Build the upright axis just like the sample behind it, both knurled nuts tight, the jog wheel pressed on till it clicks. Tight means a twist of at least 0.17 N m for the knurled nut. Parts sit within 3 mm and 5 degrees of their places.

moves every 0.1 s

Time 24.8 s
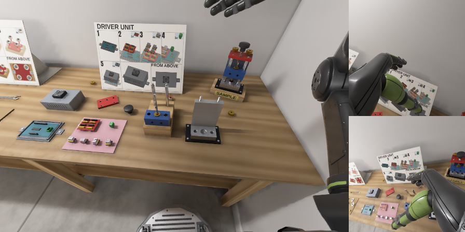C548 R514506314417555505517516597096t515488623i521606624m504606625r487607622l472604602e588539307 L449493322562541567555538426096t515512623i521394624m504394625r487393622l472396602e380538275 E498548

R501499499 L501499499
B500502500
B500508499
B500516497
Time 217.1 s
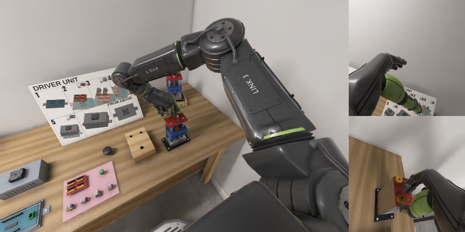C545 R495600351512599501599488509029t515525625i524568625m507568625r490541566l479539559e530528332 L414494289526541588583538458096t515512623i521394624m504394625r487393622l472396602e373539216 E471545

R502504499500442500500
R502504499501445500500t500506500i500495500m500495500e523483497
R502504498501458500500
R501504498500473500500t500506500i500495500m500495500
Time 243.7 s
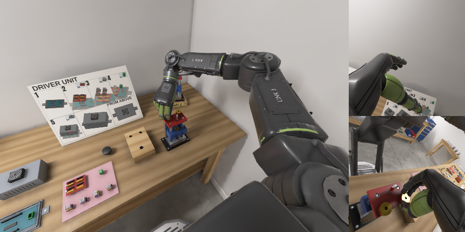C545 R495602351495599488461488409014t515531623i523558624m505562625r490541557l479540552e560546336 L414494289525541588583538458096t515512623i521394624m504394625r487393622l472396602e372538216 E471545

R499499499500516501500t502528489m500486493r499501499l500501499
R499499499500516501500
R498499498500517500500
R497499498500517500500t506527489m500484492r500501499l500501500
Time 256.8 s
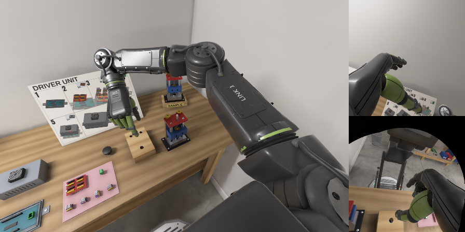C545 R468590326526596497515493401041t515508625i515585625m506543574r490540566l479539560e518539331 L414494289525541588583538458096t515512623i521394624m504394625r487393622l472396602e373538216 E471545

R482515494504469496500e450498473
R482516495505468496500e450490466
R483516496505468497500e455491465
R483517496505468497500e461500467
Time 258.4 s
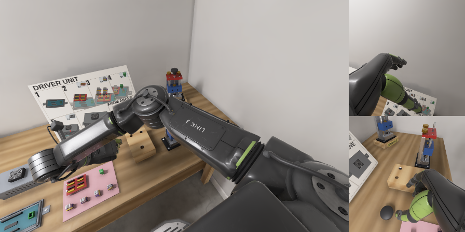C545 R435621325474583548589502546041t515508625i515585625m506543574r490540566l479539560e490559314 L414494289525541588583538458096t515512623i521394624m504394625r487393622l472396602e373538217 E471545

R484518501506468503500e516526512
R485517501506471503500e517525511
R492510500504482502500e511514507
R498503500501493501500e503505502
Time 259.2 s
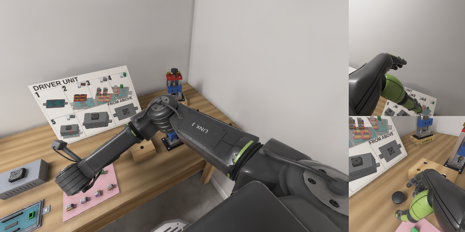C545 R428628325453579539564500577041t515508625i515585625m506543574r490540566l479539560e497568318 L414494289525541588583538458096t515512623i521394624m504394625r487393622l472396602e373538217 E471545

R503499501
R503499502
hold
hold
hold
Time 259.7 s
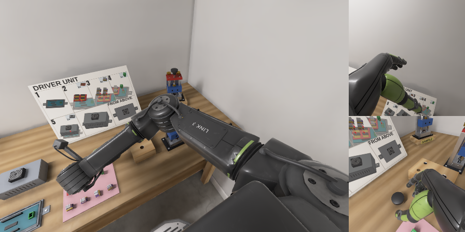C545 R428628325453579539564500577041t515508625i515585625m506543574r490540566l479539560e497568319 L414494289525541588583538458096t515512623i521394624m504394625r487393622l472396602e373538217 E471545

R500511508e504516499
R498523516t500505500i500495500e506529497
R497524516t501511500i501489500m500500499r500500499l500500499e505530495
R495517510t500504500i500496500m500500499r499500500l500499500e502523493
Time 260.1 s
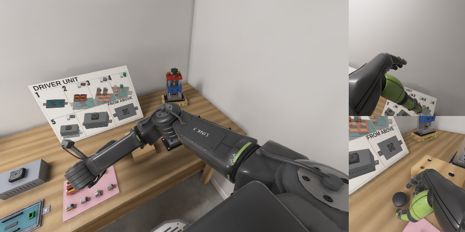C545 R427636330453579539564500577034t515513625i515580625m506544574r490540566l479539560e499577318 L414494289525541588583538458096t515512623i521394624m504394625r487393622l472396602e373538217 E471545

R495511506t500514498i501486498m500500499r500500499l500500499e498517492
R495508503t499497500i499503500m500500501r500500501l500500501e498512493
R498504501i500504500m500500501e499507496
R501501500501500500500i500508501
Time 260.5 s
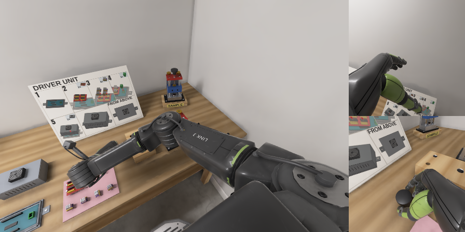C545 R424640332453579539564500577030t515516624i515578625m506543574r490540566l478539560e499582316 L414494289525541588583538458096t515512623i521394624m504394625r487393622l472396602e373538217 E471545

Ri500503500
Rt501507500i500494500
Rt501513500i500488500
Rt500512500i500488500
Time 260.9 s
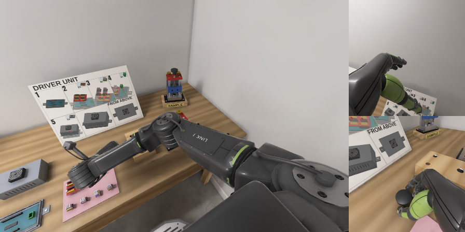C545 R424640332453579540564500577025t515519625i515575625m506543574r490540567l478539560e499582315 L414494289525541588583538458096t515512623i521394624m504394625r487393622l472396602e373538217 E471545

Rt500511498i501490498m500500499r500500499l501500499
Rt502525492i503475492m500500497r500500497l501500497
Rt504540483i506462483
R501498500t505542482i506460482m500500497r500500497l501500497
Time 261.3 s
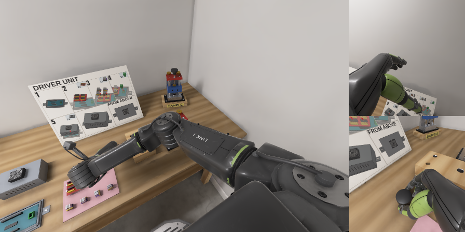C545 R424640332453579540564500577019t515524624i515571625m506544572r490540564l479539558e499582315 L414494289525541588583538458096t515512623i521394624m504394625r487393622l472396602e373538217 E471545

R501495500t505543481i507458481m500500497r500500497l501500497
R501491500m500500497r500500497e502501501
R502490500t504540483i506460482m500500497r500500497l500500498e502501501
R502489499t504537485i506463485m500500497r500500497l500500498
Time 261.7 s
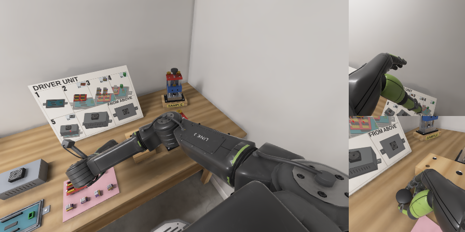C545 R425637332453579540564500577019t515524624i515572625m506544568r490540561l479539555e500582316 L414494289525541588583538458096t515512623i521394624m504394625r487393622l472396602e373538217 E471545

R501482499t503533488i505466488m500500497l500500498
R501477499t502529490i505470490m500500497r500501497l500501498
R501474500t502526492i505474492m500500497
R501475500t501523493i504476493m500501498l500501499
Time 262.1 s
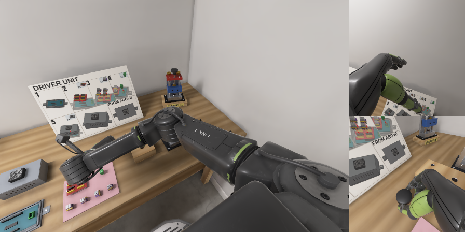C545 R424629332453579540564499577019t515524624i514572625m506544564r490541557l479540552e500578318 L414494289525541588583538458096t515512623i521394624m504394625r487393622l472396602e373538217 E471545

R501483500t501521494i504478494m500501498r499501499l500501499
Rt501524493i503475493m500501499
Rt502528491i504471490r500501499l500501499
Rt503532489i505468488r500502499
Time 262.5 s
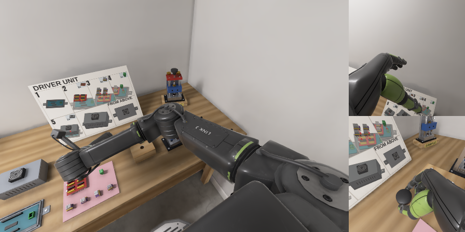C545 R424625332453579540564500577020t515524624i515572625m506545563r490542556l478541551e500576319 L414494289525541588583538458096t515512623i521394624m504394625r487393622l472396602e373538217 E471545

Rt503533488i505467488
Rt504534488i503466487
R501499499t509540483i496461482
R501499498t513542481i501459480
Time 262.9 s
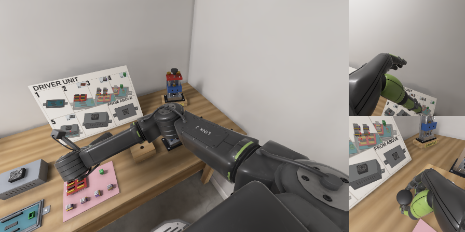C545 R424625332453579540564500577020t513523624i514571625m506545563r490543556l478542551e500576319 L414494289525541588583538458096t515512623i521394624m504394625r487393622l472396602e373538217 E471545

Rt508539484i507463485
Rt504535486i505467487
Rt501532489i505469489
Rt500529490i501472490
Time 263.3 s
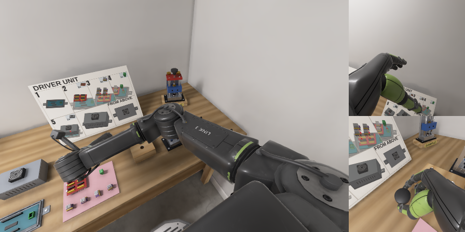C545 R424625332453579540564499577019t515524624i521571626m506545563r490543556l478542551e500576319 L414494289525541588583538458096t515512623i521394624m504394625r487393622l472396602e373538217 E471545

R512491501500502500500t505532488i499467487
R530479504500506500500t504529490i505472491
R544469507500509501500t502527492i503474492e522479522
R548466508500510501500t502528491i502473491e524464524
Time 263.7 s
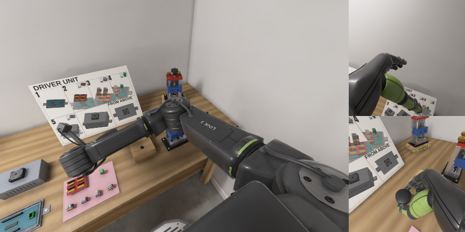C545 R435618334455578543569500572020t517524624i515571625m506545563r490543556l478542551e506571324 L414494289526541588583538458096t515512623i521394624m504394625r487393622l472396602e373538217 E471545

R548466508500510500500e522458520
R548467508500510499500t501526492i504475492e523453517
R549468508499510499500t501527491i503473491e526451514
R549470507499510500500t501530490i504471490e528454510
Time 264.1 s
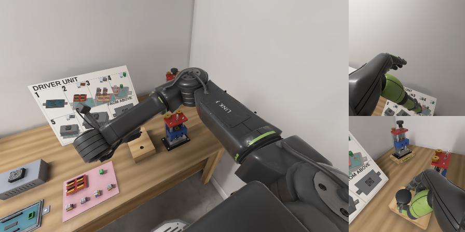C545 R455605337462579549579500562020t517523624i514571625m506545563r490543556l478542551e516552332 L414494289525541588583538458096t515512623i521394624m504394625r487393622l472396602e373539216 E471545

R551471508500510500500e531455507
R553475508500510499500e533456503
R554476509500510499500e536453499
R555479509499510500500e538453494
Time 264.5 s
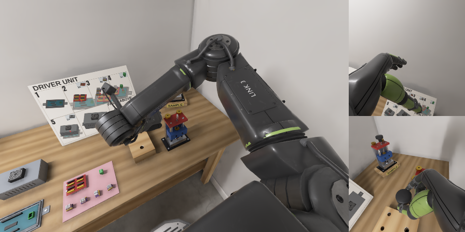C545 R477593340469578554586500550020t517523624i514571625m506545563r490543556l478542551e531533333 L414494289525541588583538458096t515512623i521394624m504394625r487393622l472396602e373538216 E471545

R555481509499510500500e539454489
R555482509500510500500e540457485
R548488507500509499500e534465485
R537497505500507499500e523482490
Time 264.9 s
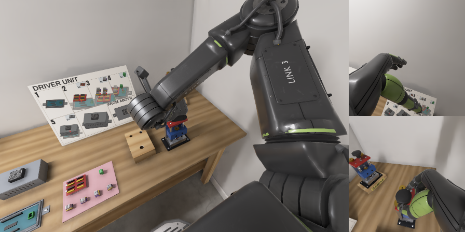C545 R499587344476578557592501538020t517523624i514571625m506545563r490543556l478542551e547515328 L414494289526541588583538458096t515512623i521394624m504394625r487393622l472396602e372539216 E471545

R523503504500505499500t500529490e513495497
R510504502
hold
R500500499
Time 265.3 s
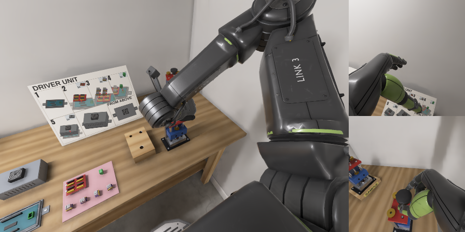C545 R505588345479579558594500534020t515523624i514571625m506545563r490543556l478542551e550514327 L413494289525541588583538458096t515512623i521394624m504394625r487393622l472396602e372539216 E471545

hold
hold
hold
R501501500
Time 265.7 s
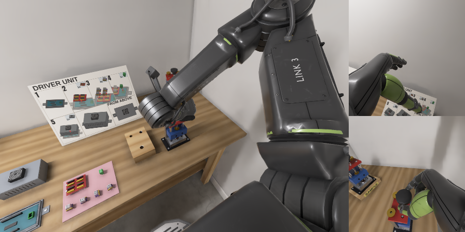C545 R505588345479579558594500534020t515523624i514571625m506545563r490543556l478542551e550514327 L414494289525541588583538458096t515512623i521394624m504394625r487393622l472396602e372539216 E471545

R501503501
R501503502
R501503501
R501503500
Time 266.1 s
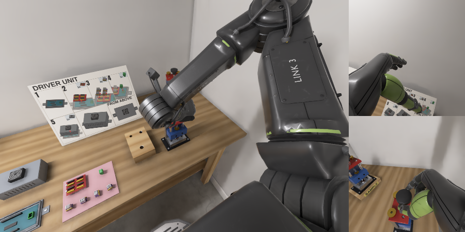C545 R505590346479579558594500534020t515523624i514571625m506545563r490543556l478542551e550515328 L414494289525541588583538458096t515512623i521394624m504394625r487393622l472396602e372539216 E471545

R501504499
R501504499
R501504500
R501504500
